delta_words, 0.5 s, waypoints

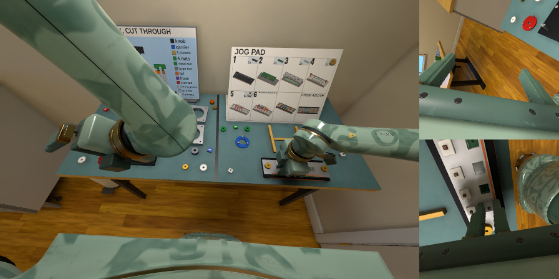R 259 511 215, -1 100 0, -6 0 -100, 14. L -232 264 144, -85 53 7, 53 83 17, 110. Base. Camera 1311, 0 83 56, 100 0 0

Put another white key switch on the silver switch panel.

R up 4 away 2 tipaway 0 open 15 L right 0 B500500500
